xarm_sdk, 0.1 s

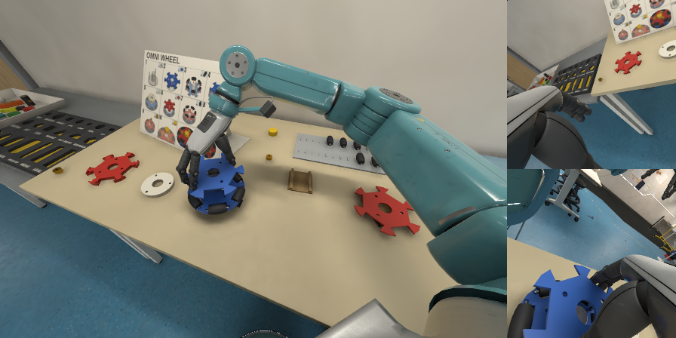R 499 -51 99, -4 1 -100, -31 95 2, 96, tips 15 -9 124, 24 103 125, 6 102 125. L 331 437 268, 0 0 -100, -100 0 0, 96, tips 15 12 123, 21 -106 124, 4 -106 125. Base. Head -23 44. Camera 202 -32 384, 66 -27 -70, -38 -92 0
right.set_servo_cartesian([498.6, -51.1, 98.9, 178.8, -2.1, -162.1])
right.set_gripper_position(850)
right.move_thumb(15.0, -8.9, 124.0)
right.move_index(24.0, 102.7, 125.2)
right.move_middle(6.3, 102.1, 125.0)
left.set_servo_cartesian([330.8, 437.4, 268.1, -180.0, 0.0, -90.0])
left.set_gripper_position(850)
left.move_thumb(15.1, 12.0, 123.1)
left.move_index(21.2, -105.7, 124.2)
left.move_middle(4.0, -106.2, 125.3)
base.move(0.0, 0.0, 0.0)
head.move(-22.5, 44.3)

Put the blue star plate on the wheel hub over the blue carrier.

right.set_servo_cartesian([498.4, -51.4, 92.4, 179.0, -3.5, -162.5])
right.set_gripper_position(723)
right.move_thumb(16.0, 1.0, 126.0)
right.move_index(23.7, 98.1, 126.4)
right.move_middle(6.3, 96.9, 125.8)
left.set_servo_cartesian([331.0, 437.5, 268.0, -180.0, 0.0, -90.0])
head.move(-22.4, 44.3)
